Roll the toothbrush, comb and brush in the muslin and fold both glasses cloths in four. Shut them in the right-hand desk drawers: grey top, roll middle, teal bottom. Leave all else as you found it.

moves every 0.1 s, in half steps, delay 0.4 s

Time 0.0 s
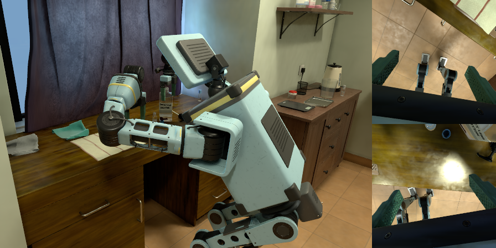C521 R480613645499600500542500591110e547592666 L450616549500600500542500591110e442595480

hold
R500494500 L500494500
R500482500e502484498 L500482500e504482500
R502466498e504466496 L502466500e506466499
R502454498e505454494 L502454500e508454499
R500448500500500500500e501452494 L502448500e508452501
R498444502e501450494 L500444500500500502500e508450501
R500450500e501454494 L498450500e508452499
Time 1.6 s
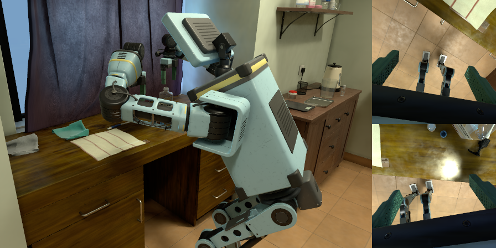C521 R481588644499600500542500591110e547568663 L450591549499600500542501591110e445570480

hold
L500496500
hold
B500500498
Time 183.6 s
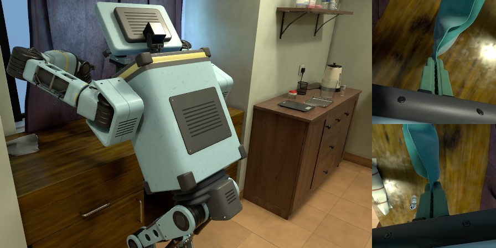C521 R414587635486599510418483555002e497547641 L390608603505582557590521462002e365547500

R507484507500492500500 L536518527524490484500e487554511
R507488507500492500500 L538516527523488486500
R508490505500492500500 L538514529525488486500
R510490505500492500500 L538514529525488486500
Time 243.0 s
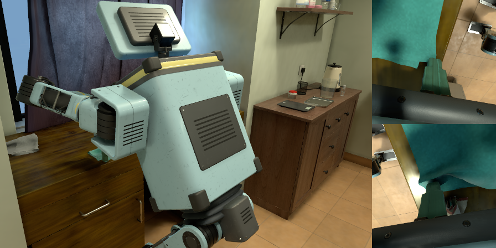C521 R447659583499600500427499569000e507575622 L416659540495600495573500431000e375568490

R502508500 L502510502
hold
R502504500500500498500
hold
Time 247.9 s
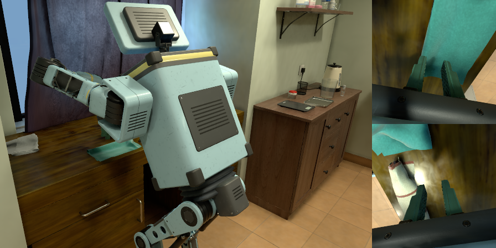C521 R443644612499600500427499569026e505566652 L409644571484599496573509432026e374556519

Le517462512
Le532440521
Le540432524
Le546436526
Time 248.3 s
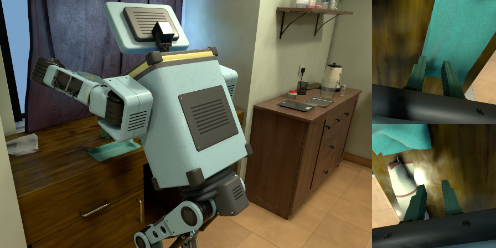C521 R443643613499600500427499569026e505566653 L409644571484599496573509432026e375556519

Le550434525
Le556440527
Le558446527
Le540466520
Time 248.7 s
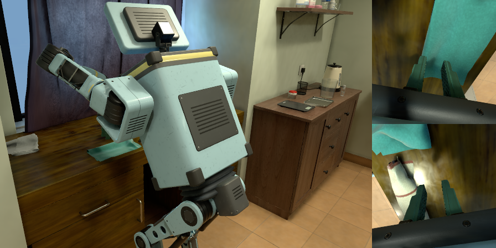C521 R443643613499600500427499569026e505566653 L409644571484599496572509432026e383542524

hold
hold
hold
hold
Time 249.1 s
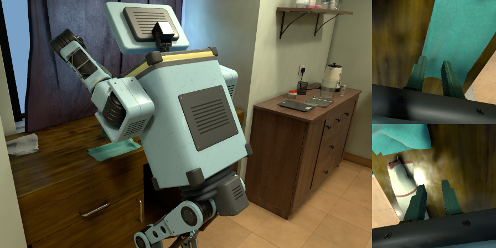C521 R443643613499600500427499569026e505566653 L409644571484599496572509432026e394531529

hold
Re506520505
Re507544507
Re509556507
Re510556505
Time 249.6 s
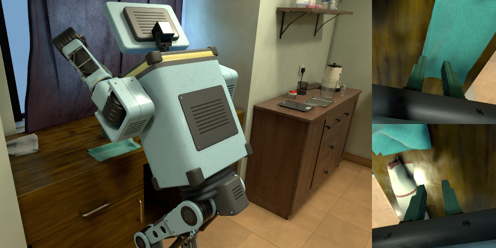C521 R443644613499600500427499569026e505566653 L409644571484599496573509432026e394531529

Re506554501
Re504552498
R495500492500506500500e498546496 L488498499502494500500
R482500472500520500500 L464490499504484500500e465512467
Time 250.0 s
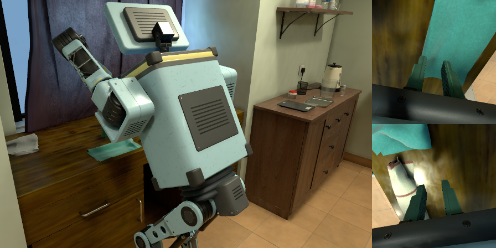C521 R443643613499600500427499569026e507577654 L409644571484599496573509432026e394531529

R472498455500532500500 L444482497506476503500e442526447
R468496449500536500500 L436482494506474503500e439532440
R472496451500534500500 L436480496506474503500e447532441
R474498454500534500500 L438478499506474503500e451536441
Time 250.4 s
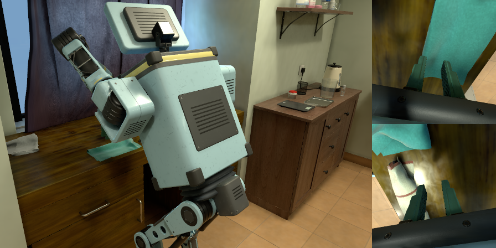C521 R442643611499600500430500571026e506586653 L408644571484599496575510434026e391532526

R472498451500536500500 L438478499506474503500e457538444
R470498451500536500500 L436478498508474503500e463538446
R470498451500534500500 L434478496506474503500e466538449
R470496451500534500500 L434476496506472503500e470540453
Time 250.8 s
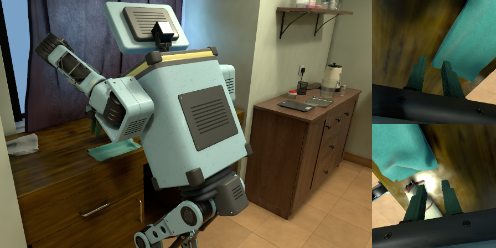C521 R435643600499600500453500588026e495587648 L393639570483599497587514452026e379539513

R472498451498534500500 L434478496506472503500e475540460
R472500451498534500500 L436480496506474503500e483528464
R472502453500534500500 L440482495508472505500
R472508457500532500500 L449482491510470505500
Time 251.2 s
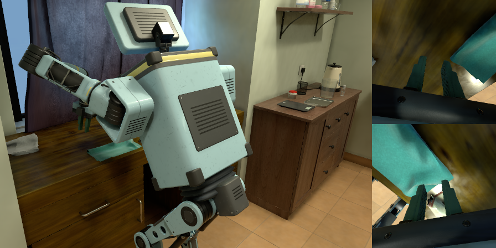C521 R430642590499600500475499597026e485587641 L380634570482598499593517469026e371548502

R471514459500530502500 L455484486510468503500
R469516459500530502500 L457486484510468503500
R469516459500530500500 L457488484512468505500
R471516459500530500500 L455488486512468505500
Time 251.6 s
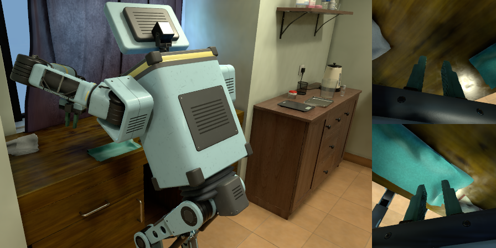C521 R423642580500600500500500600026e477589634 L367630569480598500597520490026e369551496

R471516459500530500500 L455488486510468503500
R472516457500530500500 L455488486510468503500
R472518457500530500500 L455488486510468503500e494516473
R472518457500530502500 L455486486512468503500e496512480
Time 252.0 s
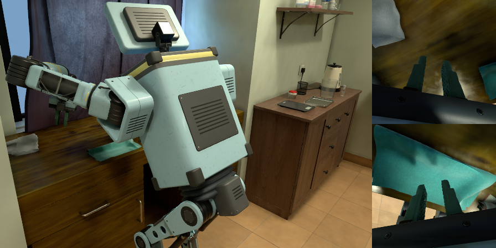C521 R416646570500600500525500597026e470592626 L356627565477597503596522518026e368552489

R470516457500528502500 L455484486512466503500e498506480
R469516459500528500500 L455482486510468505500e499502484
R469516461500530500500 L455486484510468505500e501498486
R469516461500530502500 L455488486510468503500
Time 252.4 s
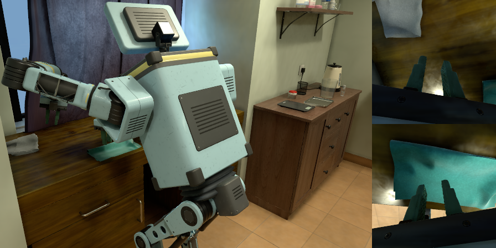C521 R411650562500600500544500590026e464595616 L348624562475597504589522539026e367554485

R477512468500524502500 L465490489508474503500
R487506483500512500500 L482494494504486502500
L496498498
hold
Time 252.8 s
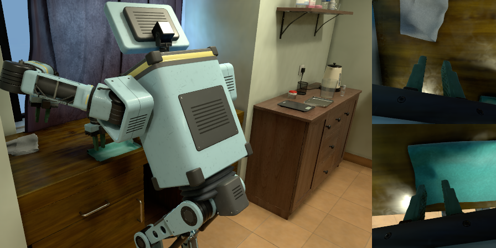C521 R404653554500600500563500578026e460597606 L338621559471595505576520562026e367554482

L500500500
hold
hold
R500498500
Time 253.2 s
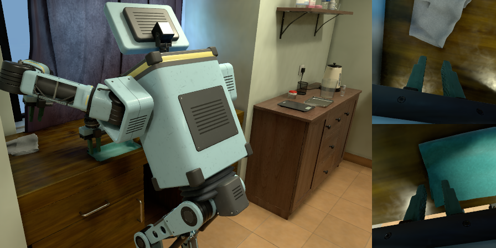C521 R402654550500600501569500572026e459598603 L335620558469595505570519569026e367554481

hold
hold
hold
L488510525506500503500
L473520550511498507500
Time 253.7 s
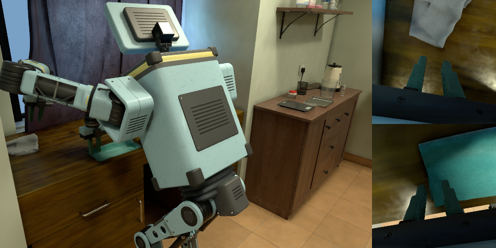C521 R402654550500600500569500573026e459597603 L335620558469595505570519569026e367554481

L471526558511496509500
R500500500 L473526558511496507500
L471524558511498507500e500516544
L471522558513498509500e502512544
L471520558513498509500
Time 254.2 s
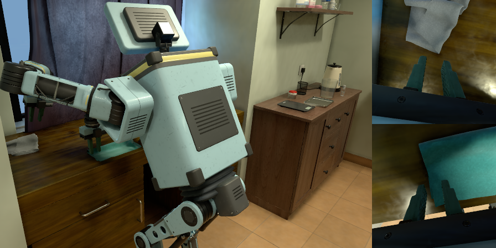C521 R402654550500600500569500573026e459597603 L330624566466593510568518571026e367557487

L469520557511498509500
L469520557511496509500
L471522556513496509500
L471522556513498509500
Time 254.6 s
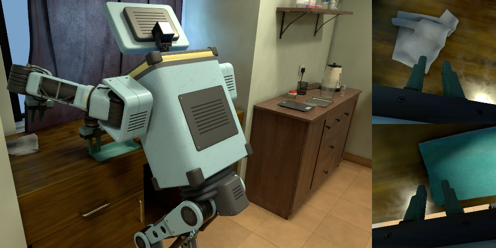C521 R402654550500600501569500573026e459597603 L325628577461591516566516573026e367560497

L473520552511498509500
L485514535
L495504514504500502500
hold
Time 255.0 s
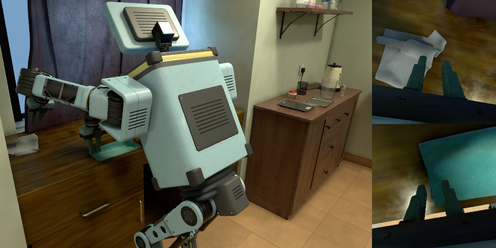C521 R402654550500600501569500573026e459597603 L318633591454586523563513576026e368566507

hold
hold
R504500504 L502500504 B500502500
R507500509 L507500509e505490508 B500505500
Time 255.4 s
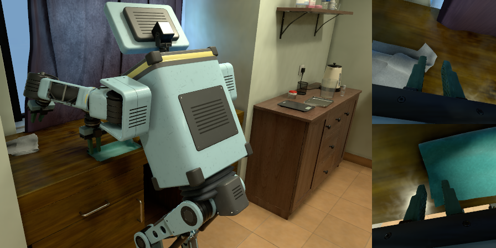C521 R402654550500600501569500573026e459597603 L316635595452584526563512577026e369569511

R511500513 L513500513e505494516 B500509500
R515502515 L515500515e505498512 B500512500
R517502518 L517504516 B500513500
R517500518 L517498518 B500513500
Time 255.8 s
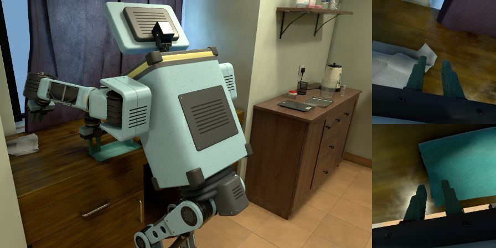C521 R402654551500600500569500573026e459597603 L316635595452584526563512577026e369568511

R517500516 L517502518 B500511500
R513500513 L511500513 B499509500
R507500509e503494512 L507500507 B499506500
R504500504
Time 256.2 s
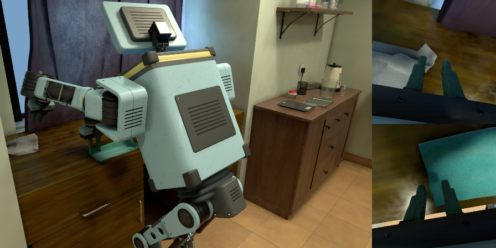C521 R402654550500600501569500573026e457598604 L316635595452584526563512577026e366568510

L502500502
hold
hold
hold
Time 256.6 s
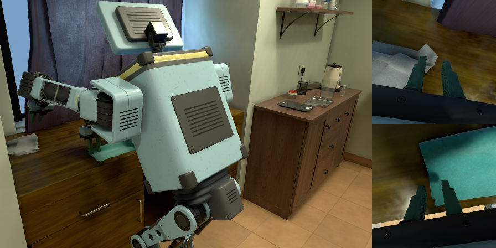C521 R402654550500600501569500573026e456597605 L316635595452584526563512577026e365568509

hold
R500506500502500498500
R500512500
R498516500504500498500 L500500500
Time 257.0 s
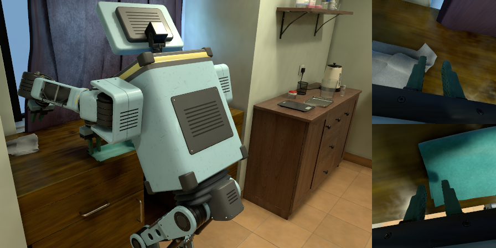C521 R402654550500600501569500573026e457597605 L316635595452584526563512577026e365568510

R498514502504500496500
R500514500504500496500
R500514500
R500510500502500498500
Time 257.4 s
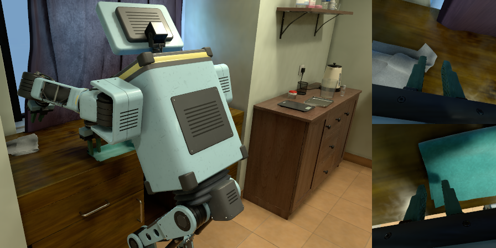C521 R402656550501600502569498573026e456598603 L316635595452584526563512577026e365568510

hold
hold
hold
hold
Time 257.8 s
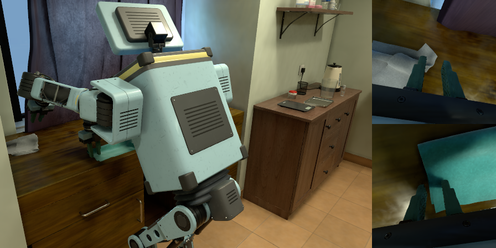C521 R402659550503600505569495572026e455599602 L316635595452584526563512577026e365568510

hold
hold
R500500502
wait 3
R498502498
R498506498
R498508498
R498506498
R498504498
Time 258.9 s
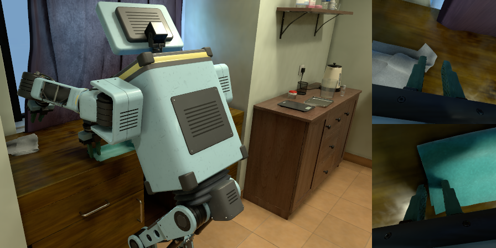C521 R402659550503600505569494572026e455599601 L316635595452584526563512577026e365568510

hold
hold
R500502500500500500496
hold
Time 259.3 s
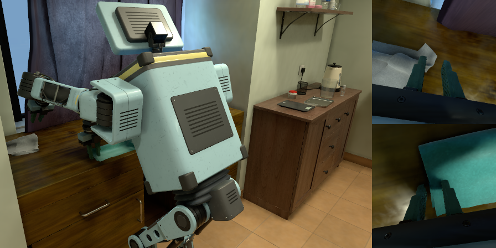C521 R401660550503600505569494572026e455600601 L316635595452584526563512577026e365568510

R500500500500500500496
hold
R500502500500500502496
hold
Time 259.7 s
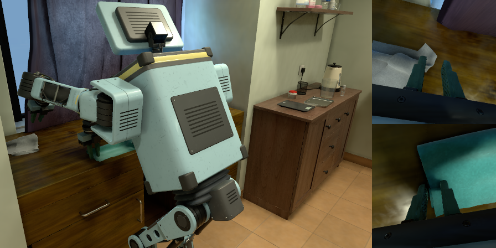C521 R401660550504600505569494572018e455600601 L316635595452584526563512577026e365568510

R500502500500500500496
hold
R500502500500500500497
hold
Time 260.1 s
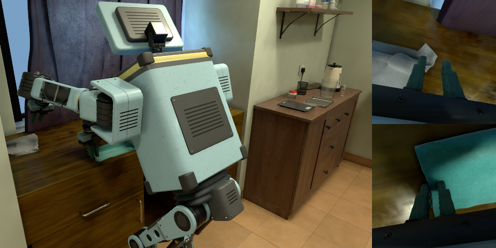C521 R401660550503600505569495572014e455599601 L316635595452584526563512577026e365568510

R500506502500500500497
hold
hold
R500508502
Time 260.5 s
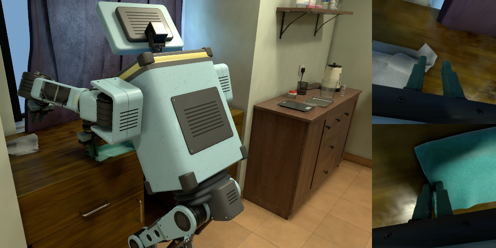C521 R401660550503600505569495573009e455599601 L316635595452584526563512577026e365568510

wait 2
R500500502
R502494502
R502488502
R502484502500500500497
R504480504
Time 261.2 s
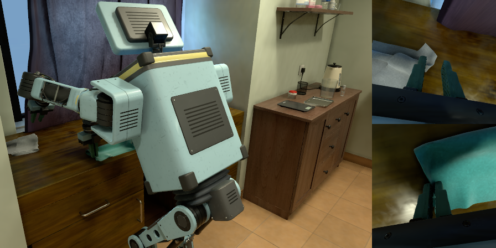C521 R401659550503600505569494573006e455599601 L316635595452584526563512577026e365568510

R507480507
R509478509500500500505
R509478509
R507478509500500498500
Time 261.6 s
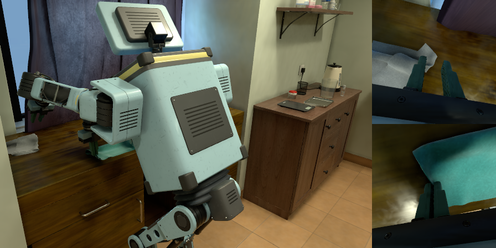C521 R402656550503600505569494573002e455598602 L316635595452584526563512577026e365568510

R507478509
R511478511e506484519
R513480515498500500500
R515482515
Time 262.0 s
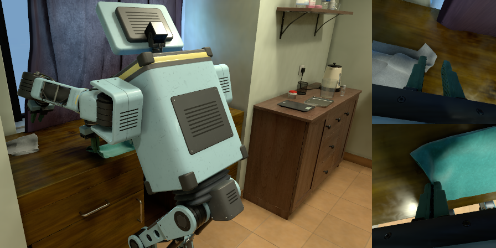C521 R404652552503600505569495573002e456596605 L316635595452584526563512577026e365568510

R515482515
R515482515500500502500
R513482515
R507488509
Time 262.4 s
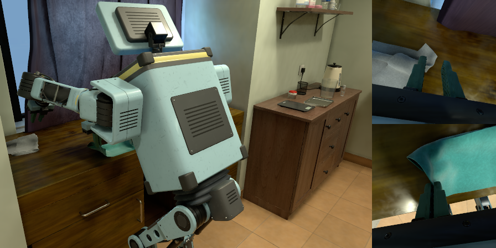C521 R406647555503600504569495573002e458593609 L316635595452584526563512577026e365568510

R504496504
hold
hold
hold
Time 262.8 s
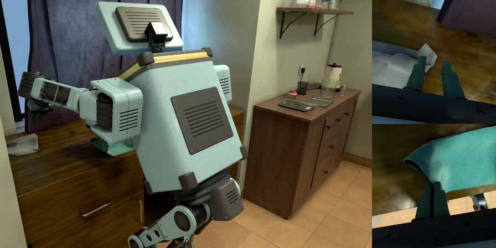C521 R409643558502600504569496573002e460592613 L316635595452584526563512577026e365568510

hold
R507496509496500504500
R517492518493500505500
R522492524493500505500
R522492524493500505500
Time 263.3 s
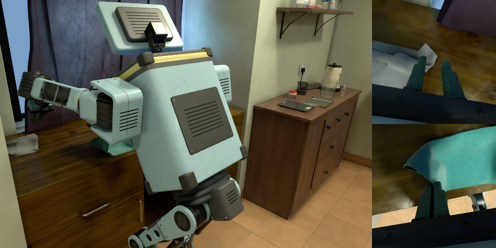C521 R409643558502600504569496573002e460592613 L316635595452584526563512577026e365568510

R522492522493500505500
R522492522493500507500
R522496524491500507500
R522500524491500507500e541506538
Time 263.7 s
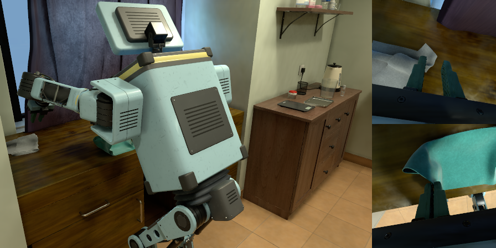C521 R413642562498600500568501573002e466593621 L316635595452584526563512577026e365568510

R522504524491500507500e543504538
R522504522491500507500e543510534
R522504522489500507500e547516532
R522504524489500509500
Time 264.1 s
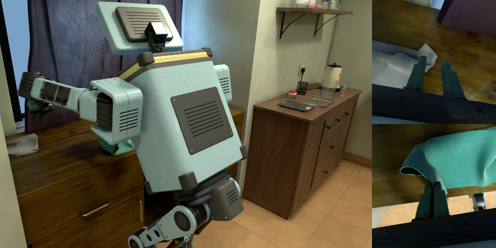C521 R417640567493600494568509573002e473595628 L316635595452584526563512577026e365568510

R522510526489500509500
R522514524489500509500
R520516524489500511500
R522516524489500511500
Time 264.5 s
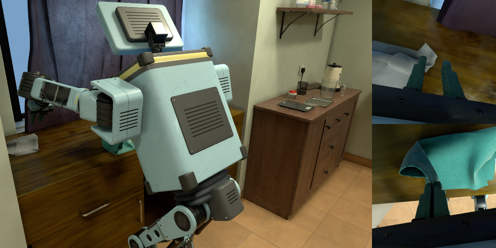C521 R422641572486598486567520571002e483597635 L316635595452584526563512577026e365568510

R522516526489500511500
R520516524489500511500
R518516520491500509500
R517514518493500507500
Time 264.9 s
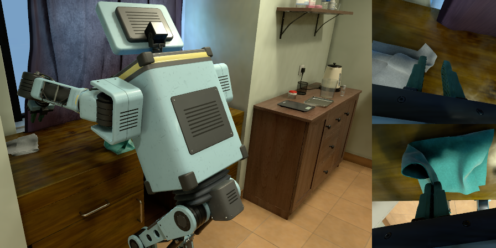C521 R426644577479596479565529570002e496602641 L316635595452584526563512577026e365568510

R515514515493500507500
R517516514492500505500
R517516516493500505500
R513514513493500505500
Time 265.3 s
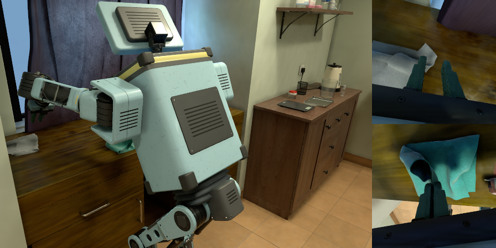C521 R431648582472592472563540567002e508605644 L316635595452584526563512577026e365568510

R507508509
R504502502498502502500
hold
hold
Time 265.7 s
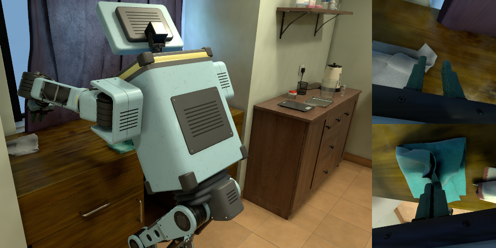C521 R434651585468589467561546565002e517607645 L316635595452584526563512577026e365568510

hold
hold
R504504504496498504500
R507508507491498509500
